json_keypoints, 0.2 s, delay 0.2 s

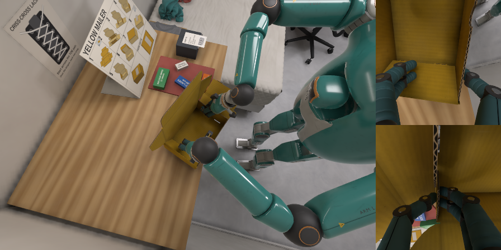R 517 -32 52, 38 -20 -90, 48 88 1, 0, tips 0 -9 145, 12 6 146, -12 4 146. L 563 176 62, 4 -15 -99, -85 52 -11, 77, tips 0 47 145, 12 -46 147, -12 -48 146. Base. Camera 615 307 741, -3 -35 -94, -100 -5 5
{"right": {"points": [470.6, -7.3, 160.5, 511.8, -40.4, 52.3, 521.4, -22.9, 52.4], "thumb": [0.0, -8.7, 144.5], "index": [11.5, 5.8, 146.5], "middle": [-11.5, 4.0, 145.8]}, "left": {"points": [557.5, 194.0, 180.2, 521.5, 201.7, 56.0, 604.0, 151.1, 67.2], "thumb": [0.0, 47.4, 145.3], "index": [11.5, -46.4, 146.8], "middle": [-11.5, -48.0, 146.0]}, "base": [0.0, 0.0, 0.000]}

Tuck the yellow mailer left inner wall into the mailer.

{"right": {"points": [470.7, -7.5, 151.1, 510.6, -40.6, 42.4, 520.1, -23.0, 42.4], "thumb": [0.0, 15.3, 130.6], "index": [11.5, -14.5, 135.9], "middle": [-11.5, -14.7, 136.2]}, "left": {"points": [558.8, 195.2, 176.4, 525.1, 207.7, 52.6, 602.0, 154.0, 62.2], "thumb": [0.0, 45.7, 145.3], "index": [11.5, -46.8, 146.8], "middle": [-11.5, -45.6, 146.3]}, "base": [0.0, 0.2, 0.000]}
